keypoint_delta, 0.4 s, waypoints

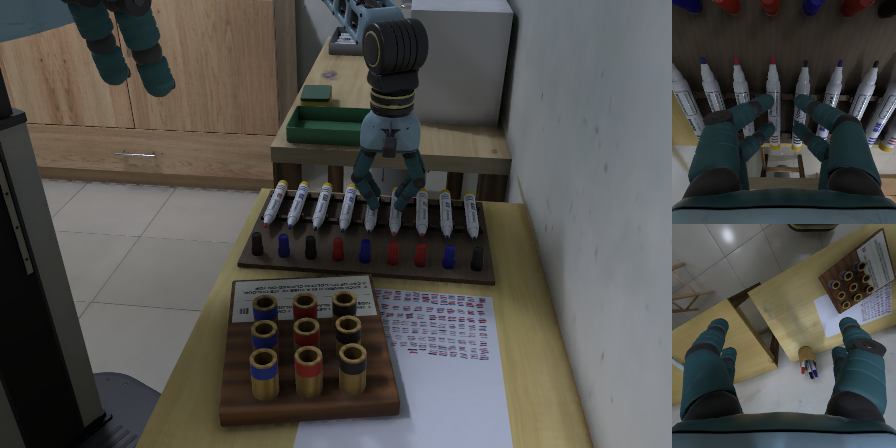R -150 104 293, 0 100 0, 55 0 84, 112, tips 19 -66 131, 19 66 131, -19 66 131, -19 -66 131. L 77 434 811, 0 100 1, -99 0 11, 20, tips 18 18 131, 19 -18 131, -19 -18 131, -19 18 131. Base. Camera 1241, 0 51 86, 100 0 0

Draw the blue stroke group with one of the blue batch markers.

R499500500501500500501500500 L441498508494500500503501499t500500500i500499500m500498500r500501500 B500500500
